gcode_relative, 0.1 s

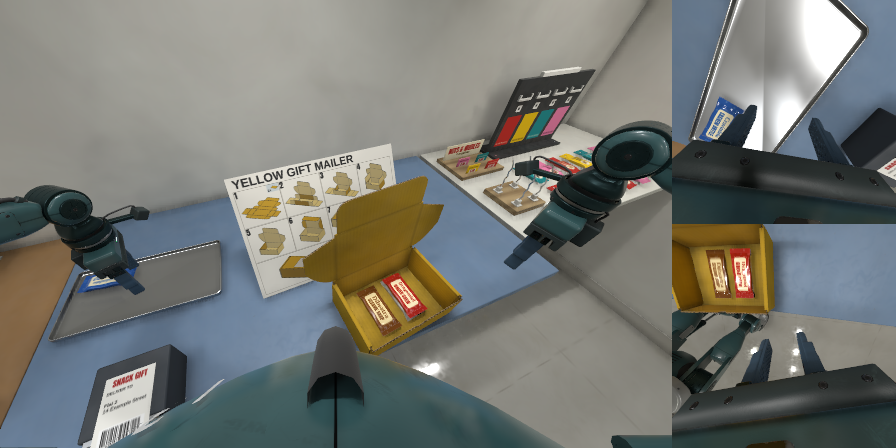R 379 -332 213, 0 14 -99, 64 -76 -11, 36. L 416 459 92, -1 -1 -100, -79 -62 1, 73. Base. Head 0 45. Camera 111 0 562, 71 0 -71, 0 -100 0

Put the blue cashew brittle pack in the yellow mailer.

T2 G91 G1 X7.8 Y27.1 Z-2.5 A-0.4 B0.1 C-4.3 S73.2
